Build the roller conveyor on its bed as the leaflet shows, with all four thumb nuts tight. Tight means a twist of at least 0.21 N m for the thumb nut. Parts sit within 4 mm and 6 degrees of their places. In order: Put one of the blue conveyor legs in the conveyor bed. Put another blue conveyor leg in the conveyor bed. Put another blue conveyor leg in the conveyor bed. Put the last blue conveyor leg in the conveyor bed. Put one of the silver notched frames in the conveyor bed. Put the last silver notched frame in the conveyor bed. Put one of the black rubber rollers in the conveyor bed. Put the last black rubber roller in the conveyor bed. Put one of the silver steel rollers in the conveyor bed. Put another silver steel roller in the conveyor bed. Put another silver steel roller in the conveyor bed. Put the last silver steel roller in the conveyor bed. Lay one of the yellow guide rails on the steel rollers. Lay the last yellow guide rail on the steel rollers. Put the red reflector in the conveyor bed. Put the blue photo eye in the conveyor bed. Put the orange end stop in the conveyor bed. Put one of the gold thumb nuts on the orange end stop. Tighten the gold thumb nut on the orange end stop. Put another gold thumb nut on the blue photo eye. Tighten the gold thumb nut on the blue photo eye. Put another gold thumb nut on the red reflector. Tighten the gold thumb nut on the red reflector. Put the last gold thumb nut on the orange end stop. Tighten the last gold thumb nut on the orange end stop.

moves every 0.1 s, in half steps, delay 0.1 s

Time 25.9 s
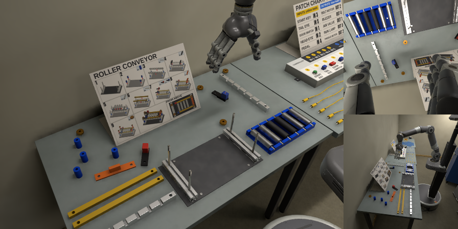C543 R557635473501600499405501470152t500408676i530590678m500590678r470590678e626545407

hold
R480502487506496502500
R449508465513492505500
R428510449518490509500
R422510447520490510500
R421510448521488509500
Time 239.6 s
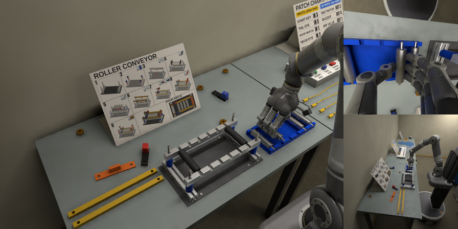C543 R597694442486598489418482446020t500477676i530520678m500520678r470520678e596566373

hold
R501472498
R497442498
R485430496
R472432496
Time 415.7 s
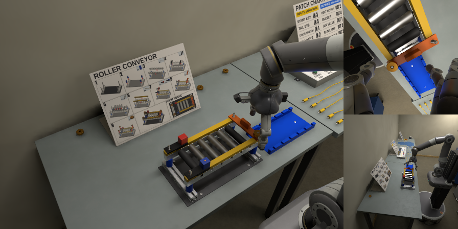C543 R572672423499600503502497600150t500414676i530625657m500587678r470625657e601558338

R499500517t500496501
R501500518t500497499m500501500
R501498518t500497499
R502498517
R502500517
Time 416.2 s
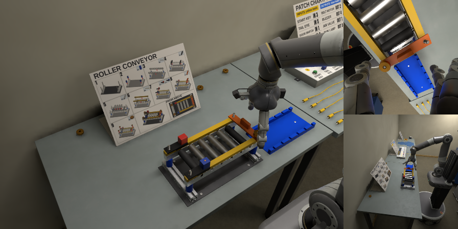C543 R572672428499600503502497600152t500408676i530625657m500591678r470625657e599558342

R500500513
R501500508
R501500506
R501500506
hold
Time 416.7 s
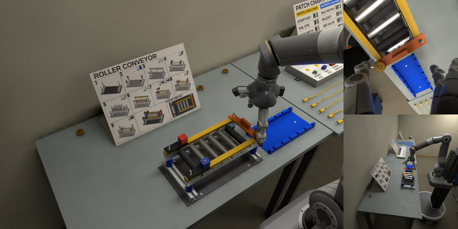C543 R572672431499600503502497600152t500407676i530625657m500591678r470625657e599558344

hold
hold
R490498510
R479496517
R477500520
R482502519
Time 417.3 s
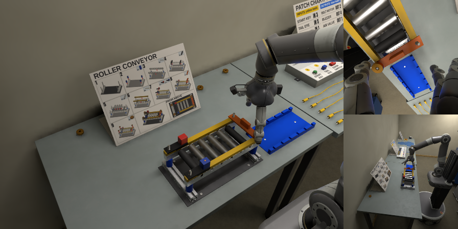C543 R570672433499600503502497600152t500407676i530625657m500591678r470625657e597559347

R487500520
R488498521
R491500521t500501501
R496500522
R501500521
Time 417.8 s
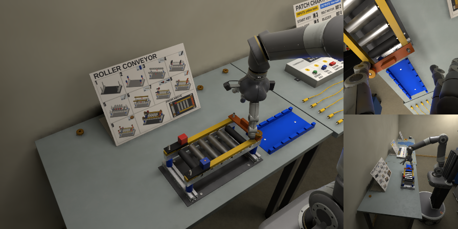C543 R566672439499600503502497600152t500406675i530625657m500591678r470625657e595560353

R506500522t500502501
R510500520t500502501
R514500518
R516498518
R520498513
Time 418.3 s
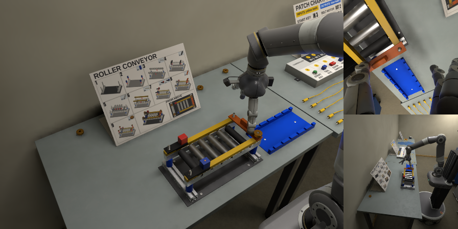C543 R568672444499600503503497600152t500407676i530625657m500591678r470625657e594560356

R527500508500496500500t500501500
R528500504
R524502499t500499499
R519500495t500498499
R519500489
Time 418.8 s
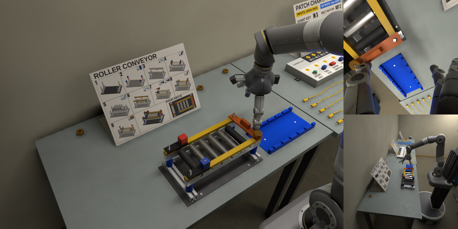C543 R574672446499600503502497600152t500410677i530625657m500591678r470625657e595560356

R520500485t500497499
R516500482t500495498
R512500479
R507500478t500493497
R504498475t500493497
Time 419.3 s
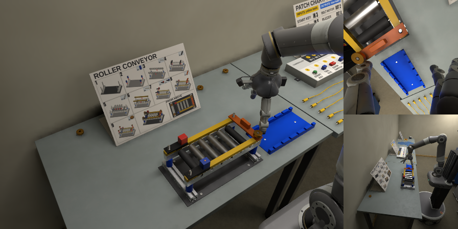C543 R578672442499600503501497600152t500410677i530625657m500591678r470625657e597559352

R498498473
R493498477t500494497
R490500480
R488500480
R485500483t500501500
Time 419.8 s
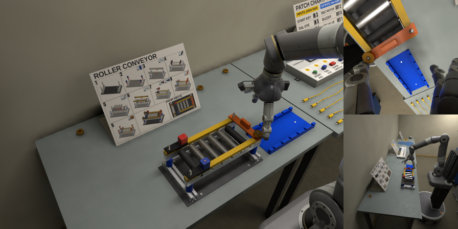C543 R577672436499600503501497600152t500403674i530625657m500591678r470625657e598558347

R483500486t500503501
R480500487t500504502
R480498487
R488498493
hold
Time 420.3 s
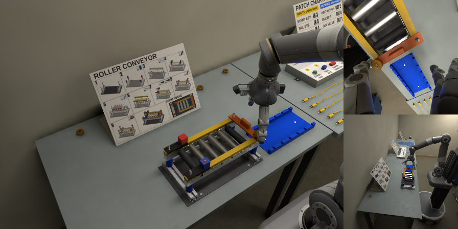C543 R572671432499600503502497600152t500407675i530625657m500591678r470625657e598558345

hold
hold
R489500504
R480502510
R480504515
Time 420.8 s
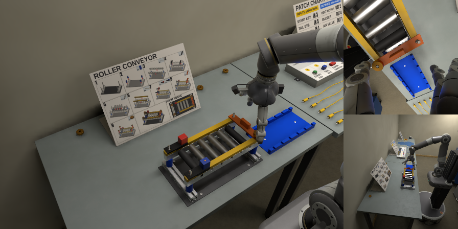C543 R571671433499600503502497600152t500407676i530625657m500591678r470625657e598558346

R485502519
R488500519
R488500519
R492502519
R496502522t500503501
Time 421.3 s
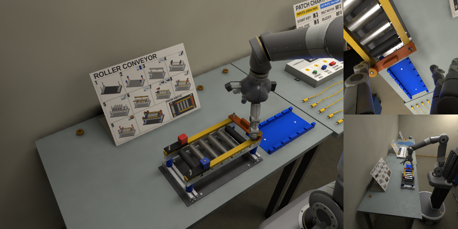C543 R567672437499600502502498600152t500405675i530625657m500591678r470625657e595559352

R501502521
R507500521
R511500521t500503501
R514500518t500502501
R517500514
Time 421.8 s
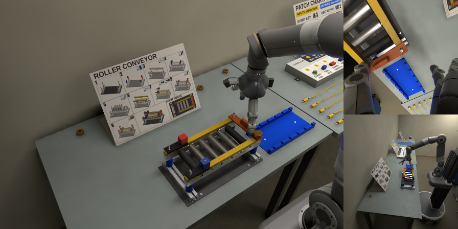C543 R567672443499600502502498600152t500408676i530625657m500591678r470625657e594560356

R523500510t500501501
R528500507
R528500504
R522502497t500497499
R519500492t500497499
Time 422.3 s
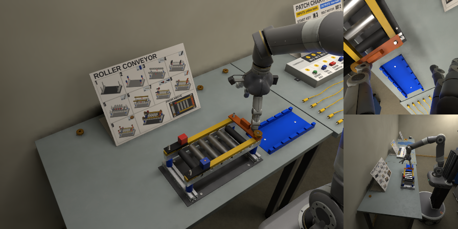C543 R573672446499600503503497600152t500411677i530625657m500591678r470625657e595560356

R519500489t500495498
R518500486
R516500482t500492496
R514500478t500491496
R509500476t500490495
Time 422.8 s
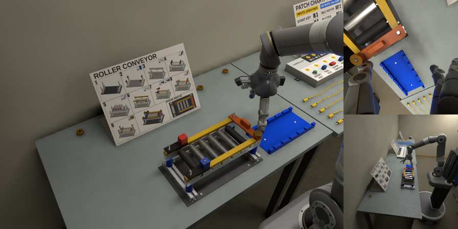C543 R578672443499600503501497600152t500412678i530625657m500591678r470625657e596560353

R501498476
R496500476t500492496
R493500479
R489500479
R486500479t500498499
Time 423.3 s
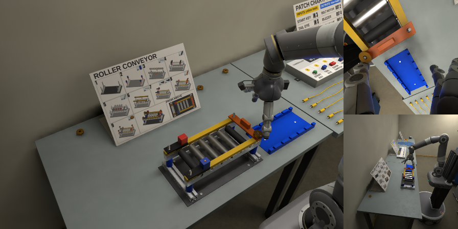C543 R578672437499600503501497600152t500403674i530625657m500591678r470625657e598559348

R485500483t500501500
R483500486t500503501
R481500488t500504502
R483500486t500504502
R489500491
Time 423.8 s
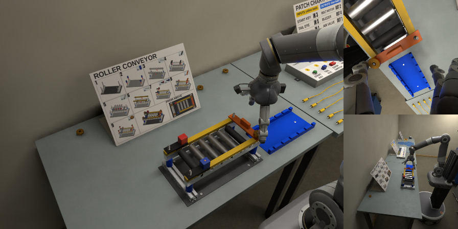C543 R573672433499600503502497600152t500405674i530625657m500591678r470625657e598558345

hold
hold
hold
R486500505
R476500511
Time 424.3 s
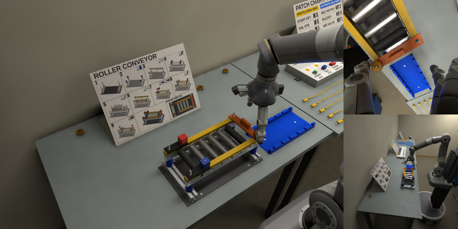C543 R571672433499600503502497600152t500407675i530625657m500591678r470625657e598558346

R475500519
R483500522
R490498525
R495498529
R502500530t500502501
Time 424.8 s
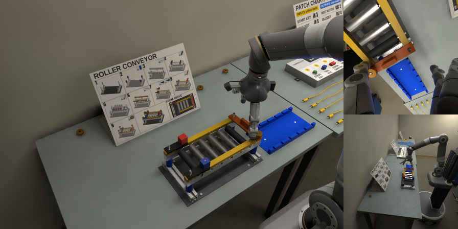C543 R566672439499600502502498600152t500405675i530625657m500591678r470625657e595559352

R509500527t500503502
R516500525t500504502
R524502521
R532500515t500504501
R538500507t500502501
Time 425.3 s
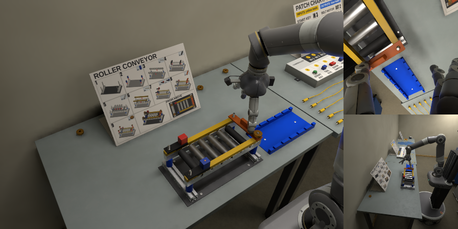C543 R569672445499600502504498600152t500410677i530625657m500591678r470625657e594560356

R538502497
R530502491t500497499
R522500484t500495498
R519498479t500493497
R514500473t500491496
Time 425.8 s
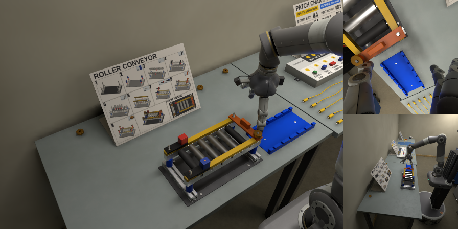C543 R577672443499600503502497600152t500414679i530625657m500591678r470625657e596560353

R506500469t500490495
R499502469t500490495
R492500471t500490495
R485498473
R479498478t500495498
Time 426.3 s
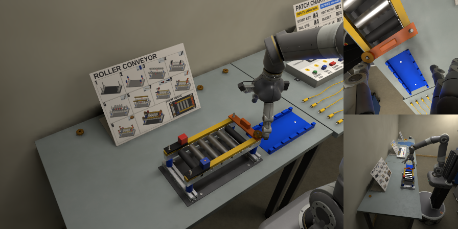C543 R577672436499600503501497600152t500404674i530625657m500591678r470625657e598559347

R475500483t500499500
R475502490t500503502
R474502500t500505502
R474500507t500505502
R475500513
